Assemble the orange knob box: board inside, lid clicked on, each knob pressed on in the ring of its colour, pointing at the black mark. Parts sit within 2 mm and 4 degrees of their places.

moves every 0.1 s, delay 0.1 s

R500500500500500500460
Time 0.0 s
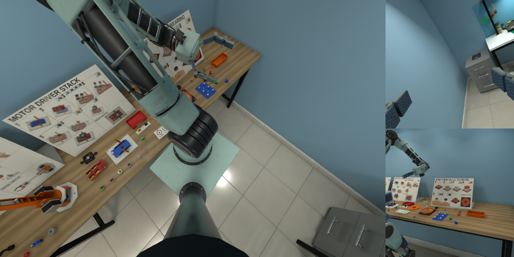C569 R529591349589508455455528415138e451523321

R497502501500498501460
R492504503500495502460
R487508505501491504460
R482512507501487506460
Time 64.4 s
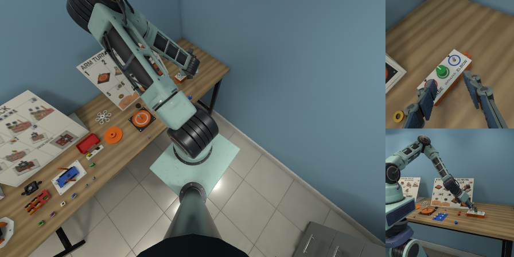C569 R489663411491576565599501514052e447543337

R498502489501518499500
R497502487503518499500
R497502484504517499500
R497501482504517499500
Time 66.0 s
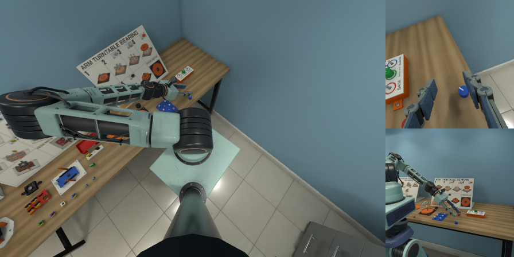C569 R490666374561563547561501421052e412567282

R500501492500507500500
R501501496
hold
R500500500
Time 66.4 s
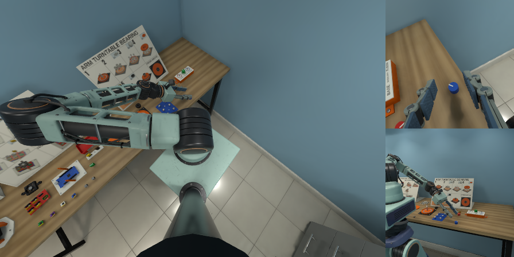C569 R490667370567563540551500414052e412569280

hold
R500501500500501500486
R503508502
R505515504
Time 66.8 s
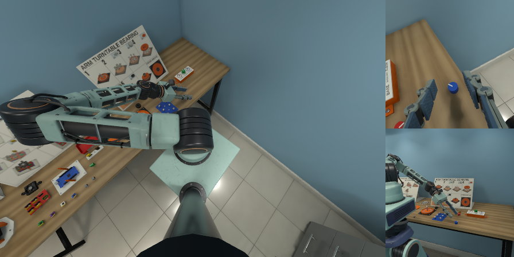C569 R490667370567563539550500414052e412569281

R507520505
R507522505
R505519504
R503513502
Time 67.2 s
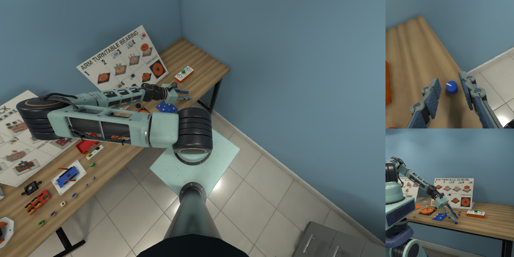C569 R492675372567563539550500413038e411576286

R501506501
hold
hold
R500500499500500500472
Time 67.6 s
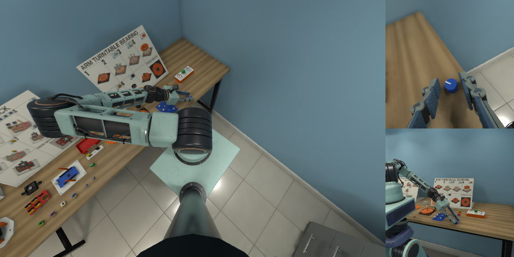C569 R493679372567563539550500413038e411579288

hold
hold
hold
hold
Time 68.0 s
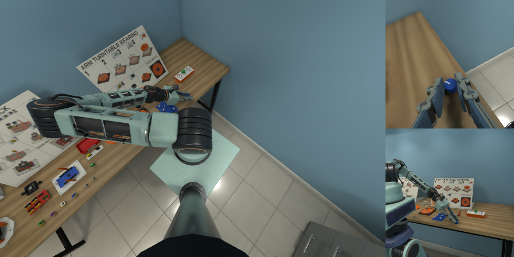C569 R493679372567563539550500413022e411579288

hold
R499497500
R498491499e500494495
R497485499e500490492
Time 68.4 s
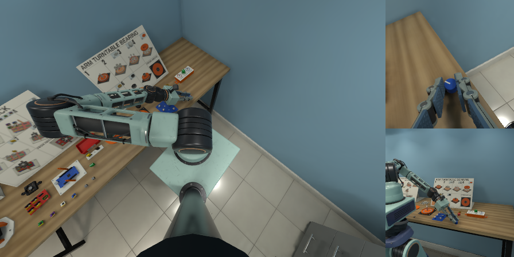C569 R493678372567563539550500413021e411578287

R497481498e501486492
R498482498e501486493
R498486498e501489494
R499491499e500494494
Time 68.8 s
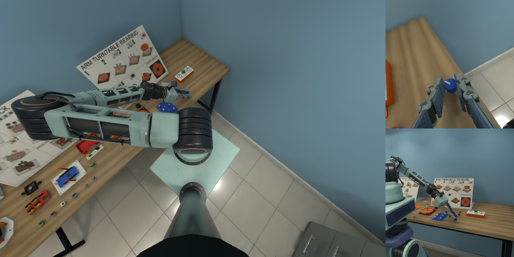C569 R492671372567563539550500413021e411572284

R500497500e500500498
Re500501500
hold
hold
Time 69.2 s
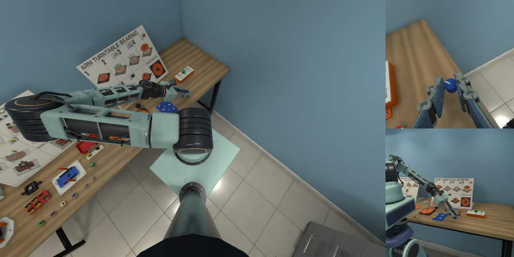C569 R491669371567563539550500413021e412571283

R500497506500497500500
R500494514500493500500
R500490523500489500500
R500488530500485500500
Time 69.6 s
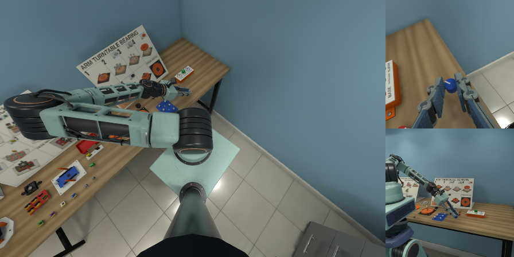C569 R491667374565563542554500416021e412569285

R500488533500484500500
R500489534500483500500
R499492534500483500500
R499494535500482500500
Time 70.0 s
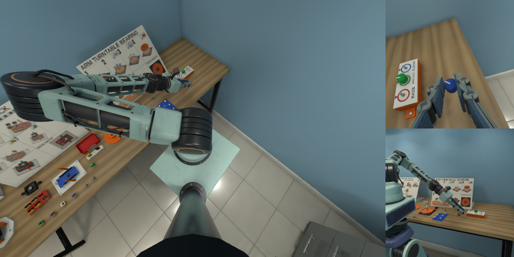C569 R491662388554563556572500431021e415562294

R499496535501482500500e513489534
R500497534501483500500
R500500534500483500500
R499503534500482500500
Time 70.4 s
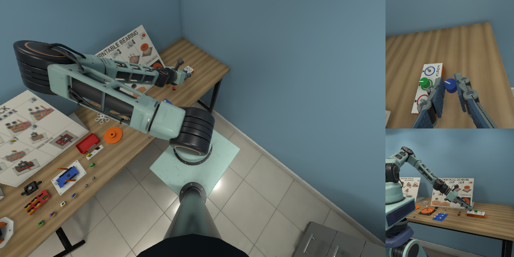C569 R491660404537563568588500452021e420557309

R499505535500482500500
R499506534500483500500
R499507532500484500500
R500508527499486500500
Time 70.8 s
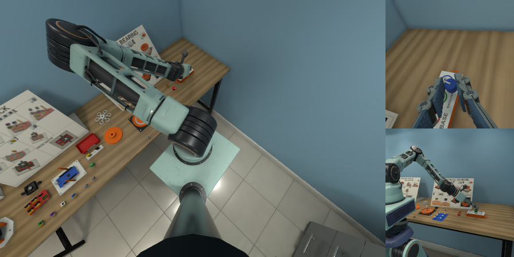C569 R490662419519562576597500476021e429558325

R500507519499490501500
R500504513500493501500
R500501506
hold
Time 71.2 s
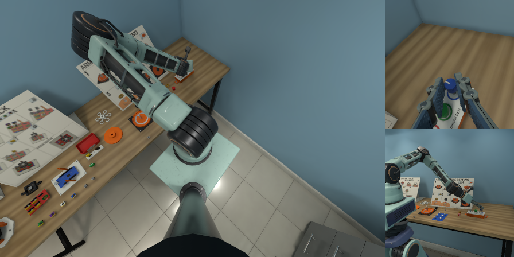C569 R490664429506563578600501492021e436560336

R500500500
hold
R500501500
R499503497
R499506495
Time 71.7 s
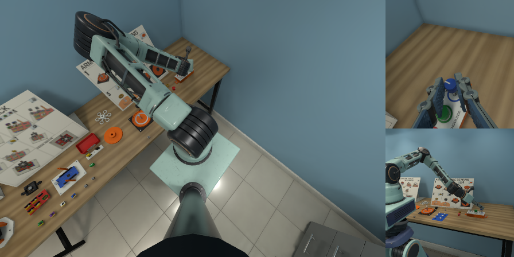C569 R490664429505563578600501493021e436561336

R499506497e500502501
R500504500e501500502
R500503501499500500500
R500503501
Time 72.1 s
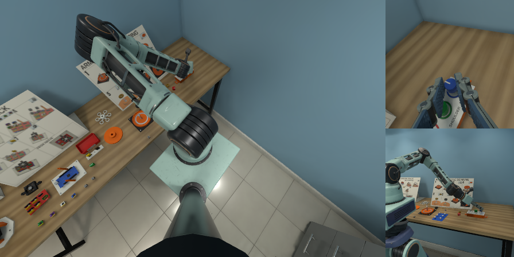C569 R490667428505563578600501493021e435562336

R500503501
R500504501
R499505501
R499505500
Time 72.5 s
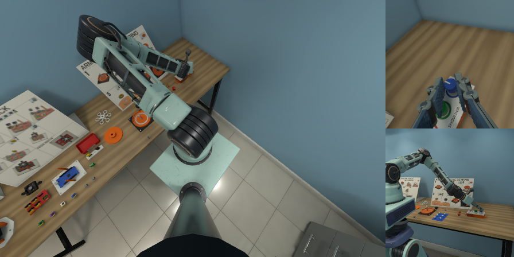C569 R490668429505563577600500493021e436563337

hold
R500501500
hold
hold
R500503500
